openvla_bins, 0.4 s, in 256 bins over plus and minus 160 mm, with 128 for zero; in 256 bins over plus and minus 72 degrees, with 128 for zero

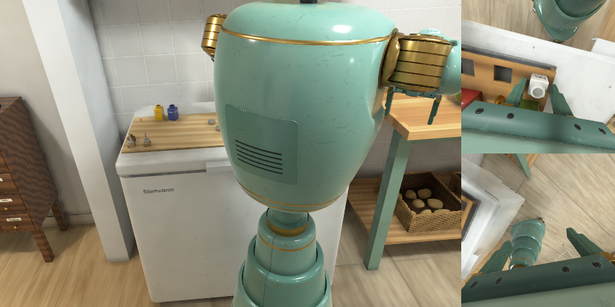R 536 -115 1049, 4 85 52, 81 28 -51, 110. L 257 -110 1317, 4 85 53, -100 7 -4, 47. Base. Camera 673, -4 -85 -52

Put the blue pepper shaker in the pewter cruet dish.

128 128 128 128 128 128 255 128 124 126 128 128 128 107 128 128 128
